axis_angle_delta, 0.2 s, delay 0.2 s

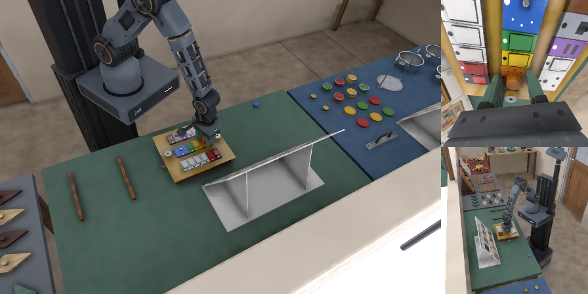R 448 32 74, 0 0 -100, -99 13 0, 42. Base. Camera 878 -543 919, -33 53 -78, 80 59 6

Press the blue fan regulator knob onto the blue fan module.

position: 0.1 0.1 1.6; gripper: 4.6
base: 0.0 0.0 0.0
